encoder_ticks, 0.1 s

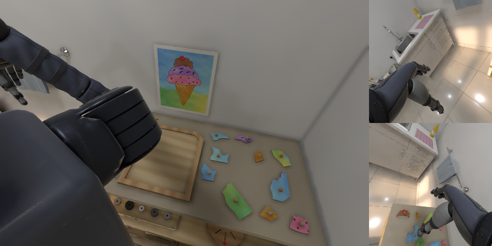R joints 53 25 -26 114 32 -115 36, 553 -179 327, -1 0 -100, 100 0 -1, 96, tips 15 -12 123, 21 106 124, 4 106 125, -13 107 122, -28 104 102. L joints 29 44 0 134 48 -114 31, 448 301 303, -1 0 -100, -100 0 1, 96, tips 15 12 123, 21 -106 124, 4 -106 125, -13 -107 122, -28 -104 102. Torso joints 756. Base. Camera -122 -125 656, 43 -59 -68, -78 -62 4
2651,2330,1752,3348,2415,738,2460,96,15,-12,123,21,106,124,4,106,125,-13,107,122,-28,104,102,2377,2544,2053,3573,2598,755,2404,96,15,12,123,21,-106,124,4,-106,125,-13,-107,122,-28,-104,102,756,0,0,2048

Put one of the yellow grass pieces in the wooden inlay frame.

2650,2331,1754,3357,2416,733,2463,96,15,-12,123,21,106,124,4,106,125,-13,107,122,-28,104,102,2374,2546,2060,3581,2602,751,2406,96,15,12,123,21,-106,124,4,-106,125,-13,-107,122,-28,-104,102,757,8,0,2047
